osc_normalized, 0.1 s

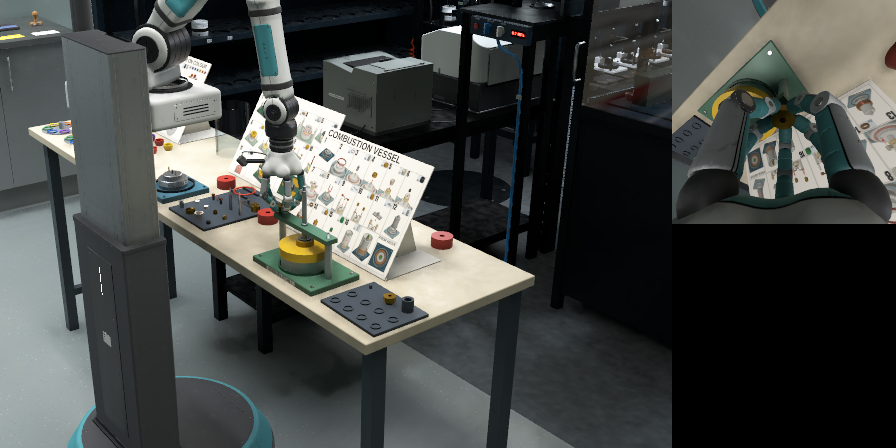R 212 -297 994, 0 1 -100, 100 -4 0, 23, tips 0 -20 145, 18 -6 145, 11 15 145, -10 17 145, -20 -6 145. Base. Camera -1011 -2031 1855, 58 72 -40, 78 -63 1

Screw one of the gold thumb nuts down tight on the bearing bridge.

[-0.002, 0.000, -0.003, 0.000, 0.001, -0.311, 0.90, 0.000, 0.000, 0.000, 0.000, 0.000, 0.000, 0.000, 0.000, 0.000, 0.000, 0.000, 0.000, 0.000, 0.000, 0.000, 0.000, 0.000, 0.000]
